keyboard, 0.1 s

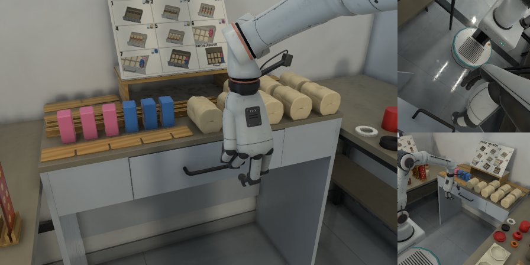R 96 418 711, -20 81 55, 28 58 -77, 81, tips 21 15 177, 34 118 178, 9 118 178, -14 57 94, -30 56 84. Base. Camera 583, -1 44 90, 100 1 0

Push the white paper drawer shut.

> d2 r3 s7 z27 thumb 0 -6 0 index 0 5 0 middle 0 5 0
